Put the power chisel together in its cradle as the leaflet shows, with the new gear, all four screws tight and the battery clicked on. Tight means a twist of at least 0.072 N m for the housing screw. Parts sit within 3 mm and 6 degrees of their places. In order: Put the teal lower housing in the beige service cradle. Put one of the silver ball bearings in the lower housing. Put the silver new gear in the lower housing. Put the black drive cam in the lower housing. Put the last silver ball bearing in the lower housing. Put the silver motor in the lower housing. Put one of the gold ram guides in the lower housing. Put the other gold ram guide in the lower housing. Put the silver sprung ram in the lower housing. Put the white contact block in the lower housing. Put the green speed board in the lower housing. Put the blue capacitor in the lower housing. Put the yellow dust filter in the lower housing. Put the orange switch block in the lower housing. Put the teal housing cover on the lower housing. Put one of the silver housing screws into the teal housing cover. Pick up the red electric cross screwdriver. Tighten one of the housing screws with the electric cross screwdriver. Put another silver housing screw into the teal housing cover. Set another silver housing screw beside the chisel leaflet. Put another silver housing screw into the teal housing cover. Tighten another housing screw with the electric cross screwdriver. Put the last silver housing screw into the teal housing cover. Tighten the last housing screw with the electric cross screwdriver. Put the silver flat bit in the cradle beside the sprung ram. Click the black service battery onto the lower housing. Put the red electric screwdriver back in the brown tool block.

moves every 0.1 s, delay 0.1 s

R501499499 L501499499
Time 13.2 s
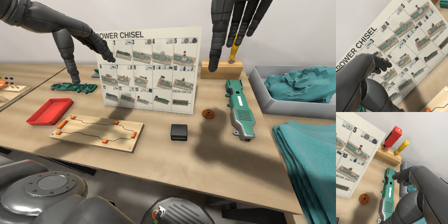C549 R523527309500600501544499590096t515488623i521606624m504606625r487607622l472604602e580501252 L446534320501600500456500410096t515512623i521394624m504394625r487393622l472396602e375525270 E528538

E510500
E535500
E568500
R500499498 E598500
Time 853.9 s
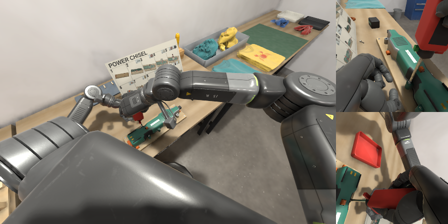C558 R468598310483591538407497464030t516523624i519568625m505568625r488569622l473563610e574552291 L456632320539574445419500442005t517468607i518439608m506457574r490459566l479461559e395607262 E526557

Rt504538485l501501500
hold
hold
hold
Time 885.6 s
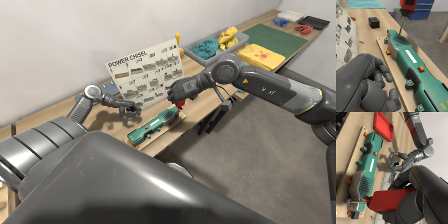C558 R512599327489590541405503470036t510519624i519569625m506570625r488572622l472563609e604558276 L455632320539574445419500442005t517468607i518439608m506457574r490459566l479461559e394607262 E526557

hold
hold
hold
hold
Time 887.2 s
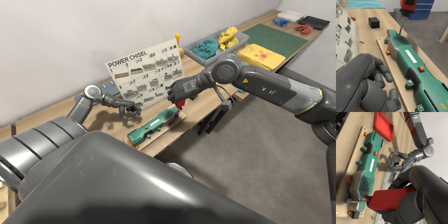C558 R512599327490590541405503470036t510519624i519569625m506571625r488573623l472563609e604558276 L455632320539574445419500442005t517468607i518439608m506457574r490459566l479461559e394607262 E526557

hold
R501503500
hold
hold
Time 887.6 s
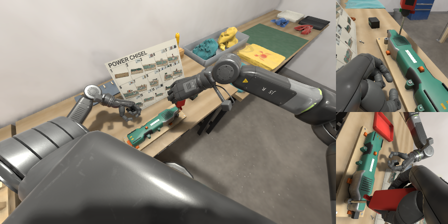C558 R512599327490590541405503470036t511519624i519569625m506571625r488572623l472563609e604558276 L455632320539574445419500442005t517468607i518439608m506457574r490459566l479461559e394607262 E526557

hold
hold
hold
hold
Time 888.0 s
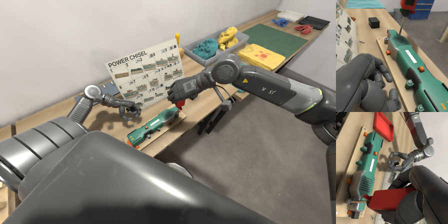C558 R512599327490591541405503470036t511519624i519569625m506571625r488572623l472563609e604558276 L455632320539574445419500442005t517468607i518439608m506457574r490459566l479461559e394607262 E526557

R502503501
hold
R501503501
hold
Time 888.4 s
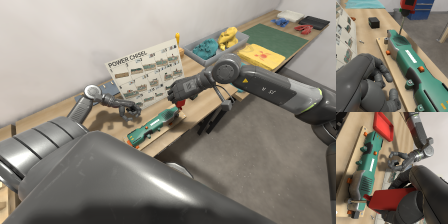C558 R512599328490591541405503470036t511519624i519569625m506571625r488572623l472563609e604558276 L455632320539574445419500442005t517468607i518439608m506457574r490459566l479461559e394607262 E526557

hold
hold
hold
hold
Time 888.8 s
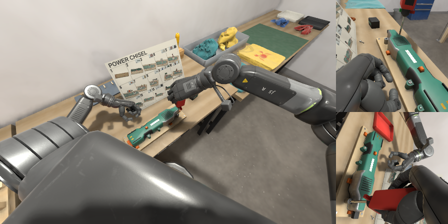C558 R512599328490591541405503470036t511519624i519569625m506571625r488572623l472563609e604558276 L455632320539574445419500442005t517468607i518439608m506457574r490459566l479461559e394607262 E526557

hold
hold
hold
hold
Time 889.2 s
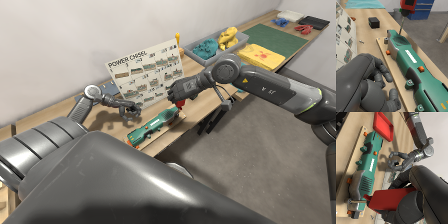C558 R512599328490591541405503470036t511519624i519569625m506571625r488572622l472563609e604558276 L455632320539574445419500442005t517468607i518439608m506457574r490459566l479461559e394607262 E526557

hold
hold
Ri500477492r501494499
hold
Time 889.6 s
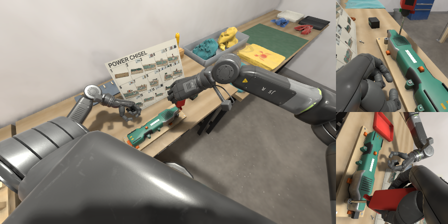C558 R512599328490591541405503470036t512519624i519569625m506571625r488572622l472563609e604558276 L455632320539574445419500442005t517468607i518439608m506457574r490459566l479461559e394607262 E526557

hold
hold
hold
hold
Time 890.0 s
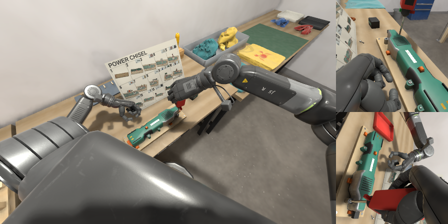C558 R512599328490591541405503470036t512519624i518569625m505571625r488571623l472563609e604558276 L455632320539574445419500442005t517468607i518439608m506457574r490459566l479461559e394607262 E526557

R501502500
Ri501478493
hold
hold
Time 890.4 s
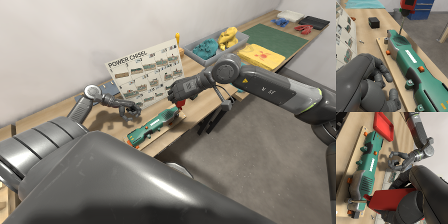C558 R512599328490591541405503470036t512519624i518569625m505570625r488571623l472563609e604558276 L455632320539574445419500442005t517468607i518439608m506457574r490459566l479461559e394607262 E526557

hold
hold
hold
R501503500
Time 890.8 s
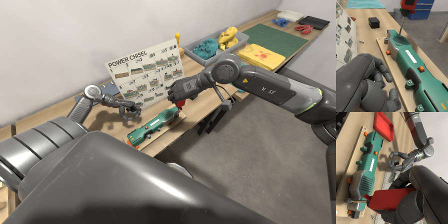C558 R513599328490591541405503470036t512519624i518569625m505571625r488571623l472563609e604558276 L455632320539574445419500442005t517468607i518439608m506457574r490459566l479461559e394607262 E526557

hold
hold
hold
hold
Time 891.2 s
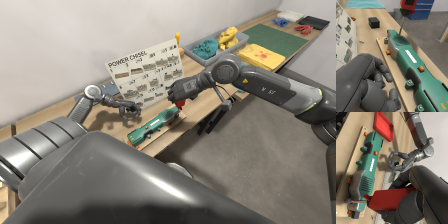C558 R512599328490591541405503470036t512519624i518569625m505570625r488571623l472563609e604558276 L455632320539574445419500442005t517468607i518439608m506457574r490459566l479461559e394607262 E526557

hold
hold
R502504500
hold
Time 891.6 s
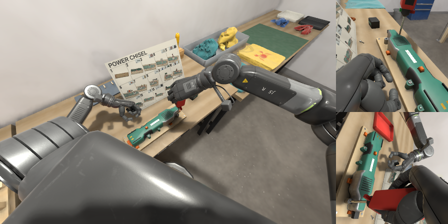C558 R512599328490591541405503470036t513519624i518569625m505570625r488571623l472563609e604558276 L455632320539574445419500442005t517468607i518439608m506457574r490459566l479461559e394607262 E526557

hold
hold
hold
Rt506542486m500488497r501494498
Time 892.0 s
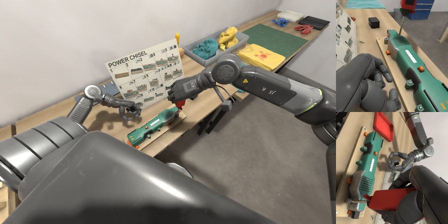C558 R513599328490591541405503470036t512519624i518569625m505571625r488571623l472563609e604558276 L455632320539574445419500442005t517468607i518439608m506457574r490459566l479461559e394607262 E526557

hold
hold
hold
hold
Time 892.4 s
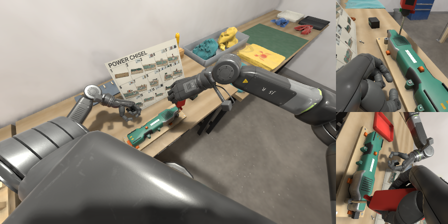C558 R513599328490591541405503470036t511519624i518569625m505570625r488571622l472563609e604558276 L455632320539574445419500442005t517468607i518439608m506457574r490459566l479461559e394607262 E526557

hold
Rt512543485i501480494r501495499
hold
hold
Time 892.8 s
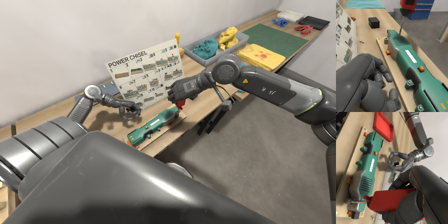C558 R513599328490591541405503470036t511518625i518568625m505570625r489572622l472563609e604558276 L455632320539574445419500442005t517468607i518439608m506457574r490459566l479461559e394607262 E526557

hold
hold
hold
Ri501477493
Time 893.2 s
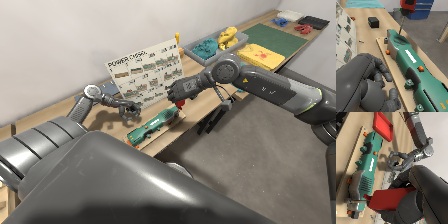C558 R513599328490591541405503470036t513519624i519569626m505571626r489572622l472563609e604558276 L455632320539574445419500442005t517468607i518439608m506457574r490459566l479461559e394607262 E526557

hold
hold
hold
hold
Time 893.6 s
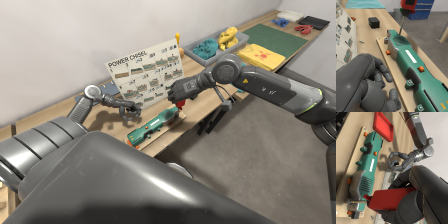C558 R513599328490591541405503470036t513519624i519569626m506571626r489572622l472563609e604558276 L455632320539574445419500442005t517468607i518439608m506457574r490459566l479461559e394607262 E526557

hold
hold
hold
hold
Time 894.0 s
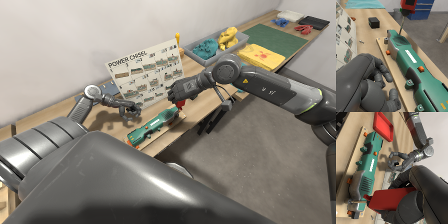C558 R513599328490591541405503470036t513519624i519569626m506571626r489572622l472563609e604558276 L455632320539574445419500442005t517468607i518439608m506457574r490459566l479461559e394607262 E526557

hold
hold
hold
hold
